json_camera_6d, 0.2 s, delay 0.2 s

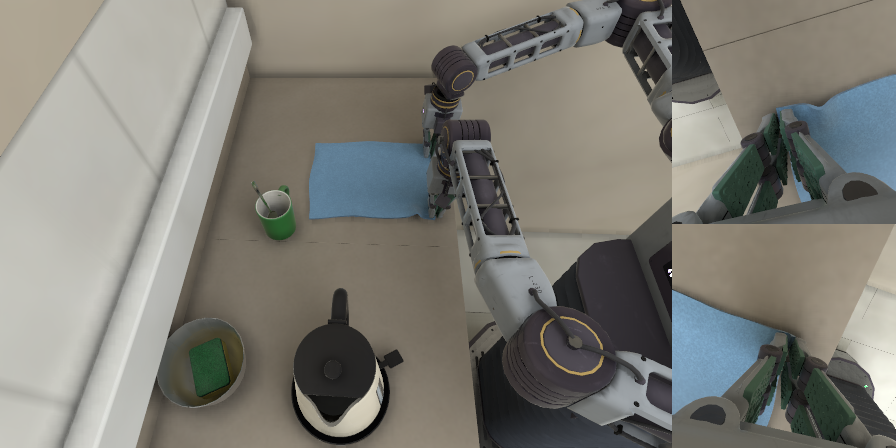R 243 -199 1042, -2 53 85, 100 5 -1, 6. L 234 -43 945, -1 48 87, -100 -5 1, 5. Camera 810, -5 -53 -85
{"right": {"position": [0.243, -0.199, 1.042], "rotation": [0.048, -0.844, 0.534, 0.999, 0.050, -0.011], "gripper": 0.006}, "left": {"position": [0.234, -0.043, 0.945], "rotation": [-0.048, 0.874, -0.484, -0.999, -0.047, 0.015], "gripper": 0.005}}

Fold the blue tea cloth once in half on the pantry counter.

{"right": {"position": [0.240, -0.197, 1.045], "rotation": [0.048, -0.844, 0.534, 0.999, 0.047, -0.015], "gripper": 0.006}, "left": {"position": [0.230, -0.042, 0.947], "rotation": [-0.046, 0.874, -0.484, -0.999, -0.045, 0.014], "gripper": 0.000}}
